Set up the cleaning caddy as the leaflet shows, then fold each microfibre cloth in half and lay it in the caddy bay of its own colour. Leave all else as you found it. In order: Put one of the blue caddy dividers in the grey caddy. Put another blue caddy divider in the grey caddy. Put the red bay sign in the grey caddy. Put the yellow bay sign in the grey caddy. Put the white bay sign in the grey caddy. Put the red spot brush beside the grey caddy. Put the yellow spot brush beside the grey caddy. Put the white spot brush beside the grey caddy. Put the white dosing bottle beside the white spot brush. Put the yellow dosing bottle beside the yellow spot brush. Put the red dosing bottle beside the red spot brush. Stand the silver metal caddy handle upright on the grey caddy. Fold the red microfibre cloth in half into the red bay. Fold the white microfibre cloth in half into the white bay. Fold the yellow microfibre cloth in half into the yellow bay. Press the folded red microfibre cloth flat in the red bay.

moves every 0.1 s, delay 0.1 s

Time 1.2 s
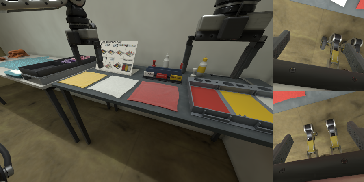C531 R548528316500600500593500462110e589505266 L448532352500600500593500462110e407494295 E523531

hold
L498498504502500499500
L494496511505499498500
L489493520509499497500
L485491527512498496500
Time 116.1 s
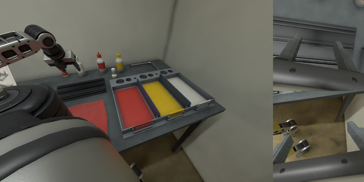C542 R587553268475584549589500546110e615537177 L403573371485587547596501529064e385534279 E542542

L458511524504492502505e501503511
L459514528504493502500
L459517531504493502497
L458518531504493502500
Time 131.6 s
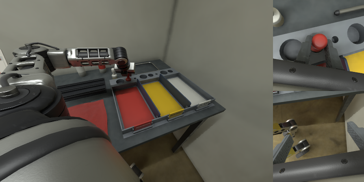C542 R587553267475584549589500546110e615537177 L484589386506581559599499490026e413538328 E542542

hold
hold
hold
L499499500
hold
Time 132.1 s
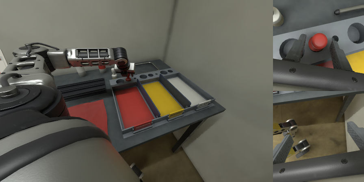C542 R587553268475584549589500546110e615537177 L484589386506581559599499490049e413539328 E542542

L500499500
hold
hold
L500493498
L500486495
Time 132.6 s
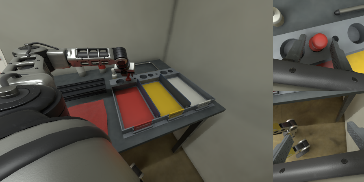C542 R587553268475584549589500546110e615537177 L484589386506581559600499490049e413538328 E542542

L499479490
L497475485500500500503
L497475479
L497479475500500501505
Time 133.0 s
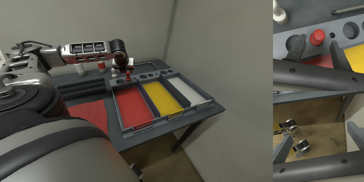C542 R587553268475584549589500546110e615537177 L483579381507580559599499490052e411537327 E542542

L497482473
L496483474
L497487480
L499493487
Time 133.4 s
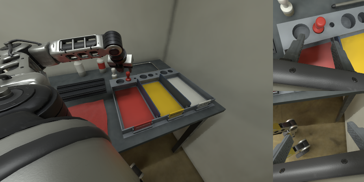C542 R587553268475584549589500546110e615537177 L482571369506580559599500490054e408536324 E542542

L499497494
hold
L500500500
hold
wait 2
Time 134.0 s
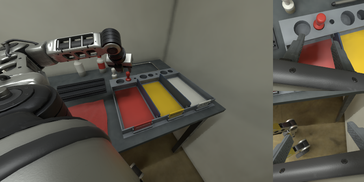C542 R587553268475584549589500546110e615537177 L482570367506581559599500490054e408536323 E542542

R500498500 L500499500
R500493500e500493500 L500494500e500493500
R500487500e500486500 L500486500e500486500
R500480500e500481500 L500480500e500480500
R500476500e500478501 L500475500e500478500
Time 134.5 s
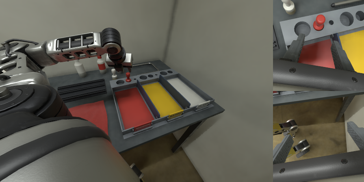C542 R587552268475584549589500546110e615537177 L482570367506581559599500490054e408536323 E542542

R500474500e500476502 L500474500e500477500
R500476500e500477501 L500475500e500478500
R500478500e500478500 L500478500e500479500
R500480500e500479500 L500479500e500479500
